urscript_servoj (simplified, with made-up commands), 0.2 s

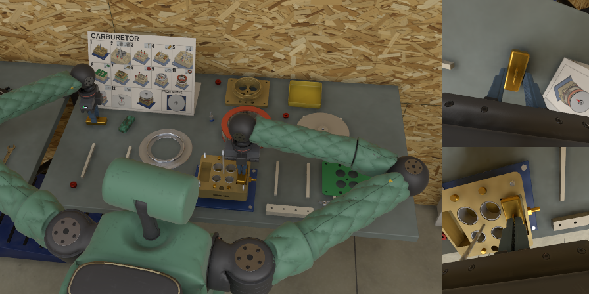R joints 93 51 -84 138 97 -94 -98, 508 -142 111, 0 0 -100, 9 -100 0, 2. L joints 108 69 -113 107 -86 82 -46, 717 474 37, 0 0 -100, 99 13 0, 30. Torso joints 528. Base. Camera -575 -334 1512, 63 15 -76, 21 -98 -2
right: servoj([1.6191, 0.8897, -1.4582, 2.4050, 1.6990, -1.6437, -1.7134])
right: rq_move(251)
left: servoj([1.8844, 1.2090, -1.9661, 1.8687, -1.4987, 1.4366, -0.8029])
left: rq_move(186)
set_torso([0.528])
set_base([0.000, 0.000, 0.0000])

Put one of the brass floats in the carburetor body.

right: servoj([1.6103, 0.8900, -1.4636, 2.4080, 1.6850, -1.6384, -1.7123])
right: rq_move(255)
left: servoj([1.8802, 1.2093, -1.9665, 1.8704, -1.5014, 1.4326, -0.8012])
set_base([0.000, 0.000, 0.0003])
